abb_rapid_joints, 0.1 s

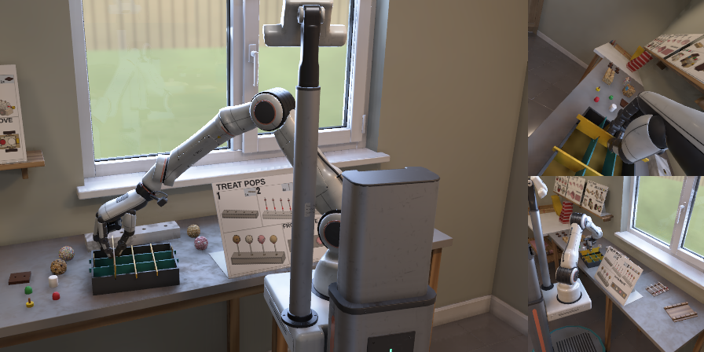R joints -49 30 97 53 35 -101, 415 592 93, 4 12 -99, -2 99 12, 0, tips 21 57 176, 34 75 178, 8 76 177, -14 61 79, -31 59 72. Torso joints 481. Base. Camera -1197 548 832, 92 -24 -30, -25 -97 2
MoveAbsJ [-49.3,30.4,97.1,52.8,34.5,-100.5], vmax, fine, tool0;
g_MoveTo 0.0;
Set_thumb [21.1,56.5,175.9];
Set_index [33.6,74.9,178.0];
Set_middle [8.4,75.8,177.4];
Set_ring [-14.0,61.3,79.4];
Set_little [-30.9,59.4,71.9];
Set_torso [480.6];
Set_base [0.0,0.0,0.0];

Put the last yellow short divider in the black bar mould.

MoveAbsJ [-49.2,30.8,96.7,52.6,35.0,-100.3], vmax, fine, tool0;
Set_thumb [22.4,71.4,170.9];
Set_index [31.6,67.6,175.4];
Set_middle [8.6,69.4,174.8];
Set_ring [-14.3,61.0,79.4];
Set_little [-30.2,59.1,72.7];
